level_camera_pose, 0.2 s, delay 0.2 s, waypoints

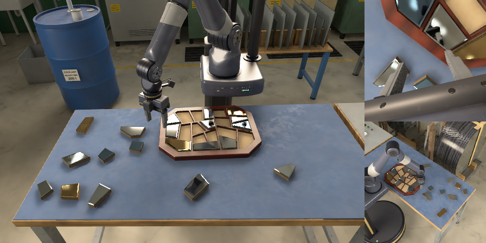R -132 646 811, 0 100 0, 83 0 -55, 70. Base. Camera 722, -3 63 78, 100 5 0
R467661453500600500583500445070 B500500500

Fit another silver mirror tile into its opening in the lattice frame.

R453662455500600500542500409070 B500501500
